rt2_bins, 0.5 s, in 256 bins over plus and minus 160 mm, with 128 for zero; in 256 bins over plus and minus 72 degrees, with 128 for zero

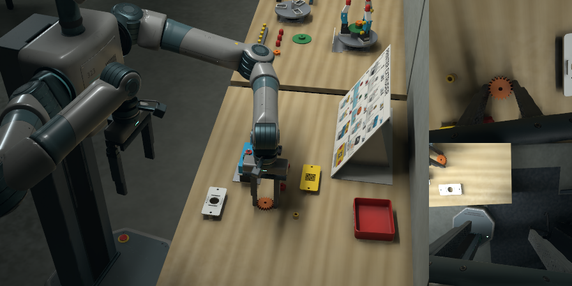R 396 -301 363, 0 0 -100, 0 -100 0, 128. L 607 45 12, 0 0 -100, -98 -19 0, 53. Base. Camera 1051 -1222 1333, -34 70 -63, 92 40 -5

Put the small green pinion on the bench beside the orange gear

0 128 128 128 128 128 128 0 128 129 135 128 128 128 112 128 128 128
